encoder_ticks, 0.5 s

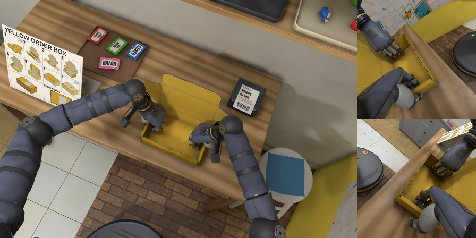R joints 62 26 -63 73 78 -82 -51, 575 -121 845, 1 -28 -96, -2 96 -28, 36, tips 16 21 124, 21 72 125, 4 72 125, -12 73 122, -28 75 109. L joints 64 26 -68 74 81 -77 -47, 572 103 842, 0 26 -97, -2 97 26, 4, tips 17 -37 123, 22 -55 123, 5 -57 122, -12 -59 120, -27 -60 108. Torso joints 676. Base. Camera 223 -83 1812, 40 9 -91, 38 -92 8
2756,2342,1327,2879,2940,1119,1462,36,16,21,124,21,72,125,4,72,125,-12,73,122,-28,75,109,2781,2342,1269,2887,2973,1170,1509,4,17,-37,123,22,-55,123,5,-57,122,-12,-59,120,-27,-60,108,676,0,0,2048

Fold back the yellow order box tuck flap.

2739,2474,1467,3076,3010,1227,1704,41,15,20,124,21,74,125,4,75,125,-12,76,122,-28,78,109,2776,2336,1263,2869,2967,1174,1500,0,20,-70,106,20,-41,117,5,-53,121,-12,-59,120,-27,-60,109,676,0,0,2048
